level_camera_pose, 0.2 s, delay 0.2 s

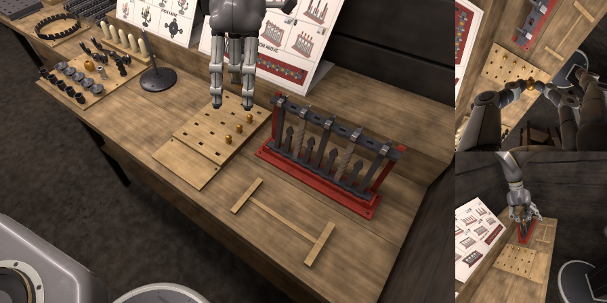R 3 370 505, 0 100 -5, -17 -5 -98, 13, tips 0 -21 175, 30 94 176, 0 16 178, -30 96 176. Base. Camera 668, -5 79 62, 100 6 0
R501593376500600495483495402013t500500500i500500500m500500500r500500500 B500500500

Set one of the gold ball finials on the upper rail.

R525591373500600495484495401000t500510496m500484494r500499500
